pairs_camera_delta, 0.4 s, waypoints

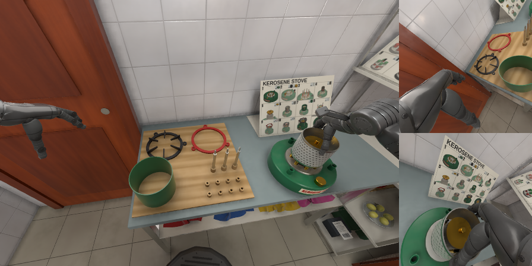R 450 23 582, 0 69 72, 35 -67 65, 96, tips 16 -23 117, 22 112 121, 4 110 125, -12 106 122, -28 102 103. L -385 15 434, 0 70 71, -34 67 -66, 96, tips 15 12 123, 21 -106 124, 4 -106 125, -13 -107 122, -28 -104 102. Base. Head 5 45. Camera 632, 0 -71 -71

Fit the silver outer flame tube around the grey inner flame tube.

R: position x=+0 y=+7 z=+8 thumb thumb_x=-3 thumb_y=+7 thumb_z=+2 index index_x=-1 index_y=-17 index_z=+5 middle middle_x=+0 middle_y=-11 middle_z=+2 ring ring_x=+1 ring_y=-4 ring_z=+1 little little_x=+0 little_y=+0 little_z=+0 | L: position x=+0 y=+0 z=+0 thumb thumb_x=+0 thumb_y=+0 thumb_z=+0 index index_x=+0 index_y=+0 index_z=+0 | base forward=+0 left=+0 turn_left=+0.0
